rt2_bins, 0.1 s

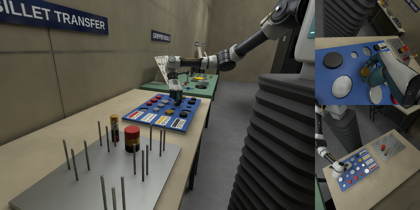R 333 -485 30, 0 0 -100, -5 100 0, 26, tips 15 25 124, 24 66 126, 6 65 126, -10 43 56, -22 41 51. Base. Camera 613 395 339, -17 -93 -34, -99 17 3

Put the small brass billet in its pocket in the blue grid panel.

0 128 128 127 128 128 128 226 128 128 128 128 128 128 128 128 128 128 128 128 128 128 128 128 128 128
